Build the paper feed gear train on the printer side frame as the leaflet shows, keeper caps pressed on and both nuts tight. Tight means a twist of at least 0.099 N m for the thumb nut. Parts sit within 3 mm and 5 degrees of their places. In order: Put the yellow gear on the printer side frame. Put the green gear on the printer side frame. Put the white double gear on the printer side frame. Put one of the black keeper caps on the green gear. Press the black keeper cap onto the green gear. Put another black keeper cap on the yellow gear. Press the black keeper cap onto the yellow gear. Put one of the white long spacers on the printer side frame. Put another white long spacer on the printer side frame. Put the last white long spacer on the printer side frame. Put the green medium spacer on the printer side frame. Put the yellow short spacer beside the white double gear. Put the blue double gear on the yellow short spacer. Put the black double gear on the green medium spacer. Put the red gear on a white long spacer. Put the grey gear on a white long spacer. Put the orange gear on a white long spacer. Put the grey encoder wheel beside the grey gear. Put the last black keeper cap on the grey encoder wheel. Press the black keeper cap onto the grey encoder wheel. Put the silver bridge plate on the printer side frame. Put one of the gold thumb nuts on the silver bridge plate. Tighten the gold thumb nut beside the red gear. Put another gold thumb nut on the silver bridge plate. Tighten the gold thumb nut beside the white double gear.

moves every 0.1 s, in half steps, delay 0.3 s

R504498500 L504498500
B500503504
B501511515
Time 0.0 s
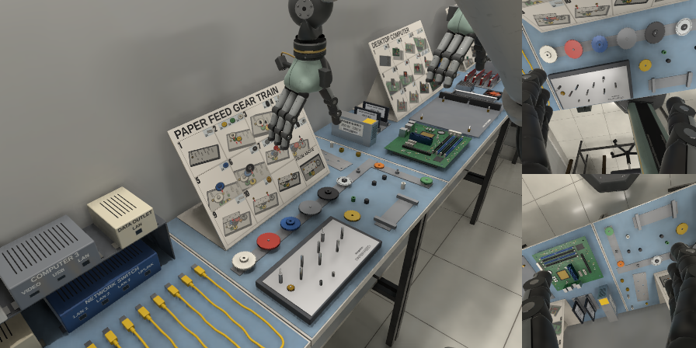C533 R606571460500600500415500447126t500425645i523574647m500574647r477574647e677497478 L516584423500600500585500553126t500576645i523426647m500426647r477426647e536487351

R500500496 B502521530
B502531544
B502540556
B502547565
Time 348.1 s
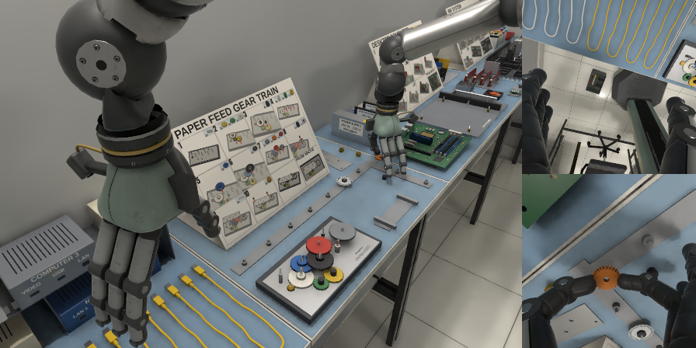C533 R577644489501600497526497403020t500478629i523583643m500516631r477585642e642540481 L469573319500600500549500587126t500576645i523426647m500426647r477426647e520475266

R495460488
R493454480
R486456469
R479464455500502500500
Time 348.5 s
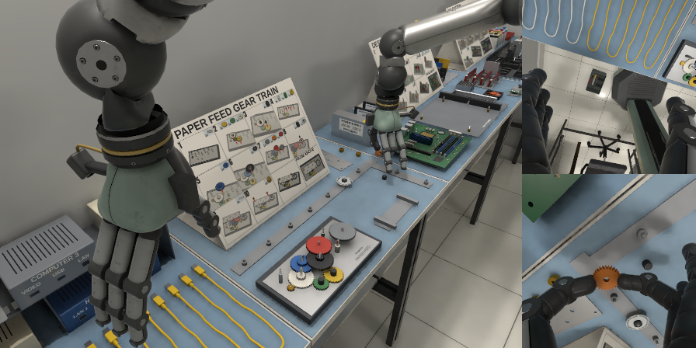C533 R576639488500600497526497403020t500478629i523583643m500516631r477585642e643540481 L469573319500600500549500587126t500576645i523426647m500426647r477426647e520475266

R470476444e468482504
R464486434500502500500
R462494428500504500500
R461498424
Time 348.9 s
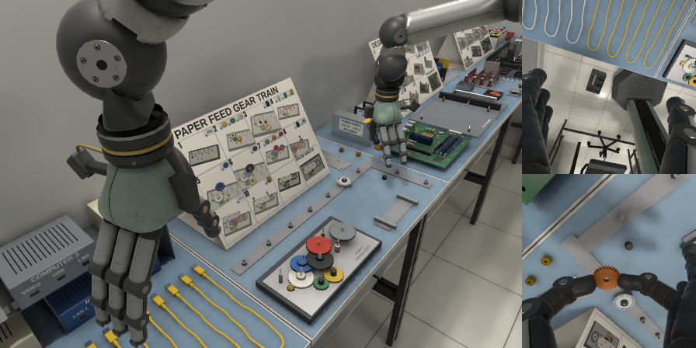C533 R573631480500600497525497403020t500478629i523583643m500516631r477585642e643538481 L469573319500600500549500587126t500576645i523426647m500426647r477426647e520475266

R461498424500502500500
R461500422500504500500
R463500424
R463498426498504500500e432490494
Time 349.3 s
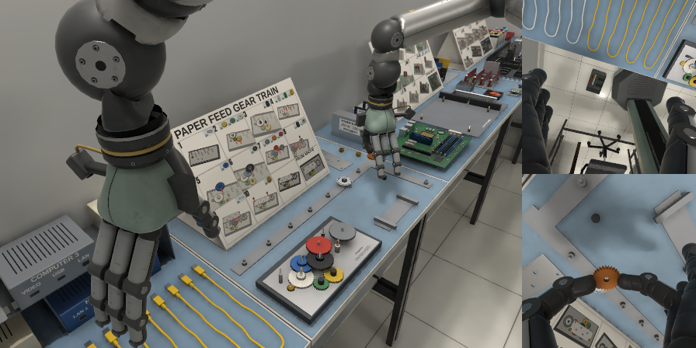C533 R564630465500600497523497403020t500478629i523583643m500516631r477585642e633535482 L469573319500600500549500587126t500576645i523426647m500426647r477426647e520475266

R463498426e427488490
R463498424500502500500e423492487
R463500424500504500500e421498483
R465500424e423500479
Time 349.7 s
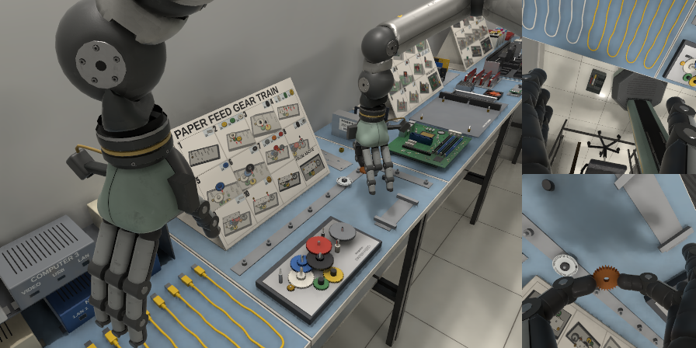C533 R554630447500600497520497402020t500478629i523583643m500516631r477585642e614533481 L469573319500600500549500587126t500576645i523426647m500426647r477426647e520475266

R467498424500502502500e424498477
R469498424500504502500e426500473
R469498424e426500469
R467500422498502500500e421490457
